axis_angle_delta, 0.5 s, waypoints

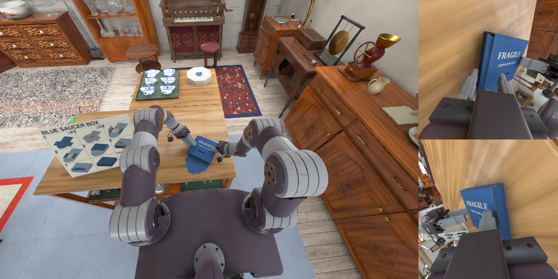R 441 -64 48, 43 58 -69, -41 -56 -72, 0. L 495 71 48, -34 -55 -76, -40 -65 64, 47. Base. Camera 13 -6 809, 55 -4 -83, -8 -100 0

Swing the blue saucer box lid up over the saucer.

right position: -0.1 0.0 -0.4; rotation: -0.76 0.13 0.63 0.2; gripper: 0.0
left position: -0.9 -1.7 -0.4; rotation: -0.39 -0.75 0.53 0.4
base: 0.0 0.0 0.0
